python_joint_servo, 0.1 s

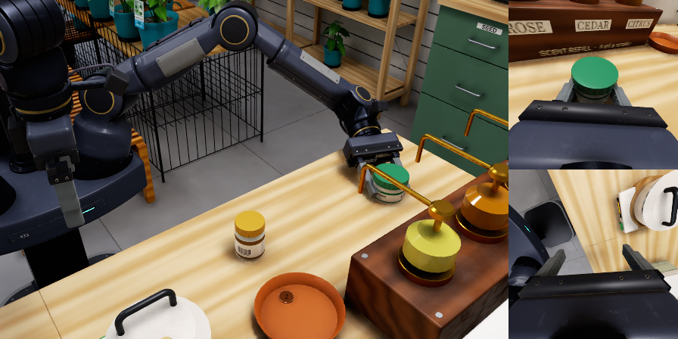R joints -40 43 -20 47 -5 100 128, 518 -23 226, 0 0 -100, 97 -24 0, 110. L joints 45 47 -6 61 72 60 64, 618 548 20, 86 -36 -36, -39 -92 0, 60. Torso joints 438. Camera 1063 -119 624, -65 48 -59, 59 80 0
right.servo_j([-0.705, 0.742, -0.353, 0.826, -0.084, 1.747, 2.229])
right.gripper.move(0.110)
left.servo_j([0.780, 0.814, -0.110, 1.061, 1.264, 1.046, 1.123])
left.gripper.move(0.060)
torso.move(0.438)

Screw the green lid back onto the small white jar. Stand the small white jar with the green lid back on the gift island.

left.servo_j([0.779, 0.812, -0.110, 1.063, 1.264, 1.045, 1.124])
left.gripper.move(0.084)
